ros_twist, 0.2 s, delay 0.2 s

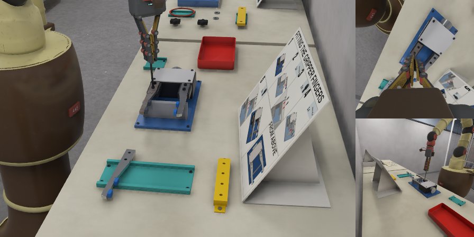R 457 41 173, 6 -4 -100, 66 75 1, 4. Base. Camera 984 -1097 691, -32 80 -50, 93 36 -1

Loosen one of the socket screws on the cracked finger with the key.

twist: {linear: {x: 0.001, y: 0.000, z: 0.008}, angular: {x: 0.00, y: 0.00, z: 0.00}}
gripper: {position: 0.000}
cmd_vel: {linear: {x: 0.000, y: 0.000}, angular: {z: 0.00}}
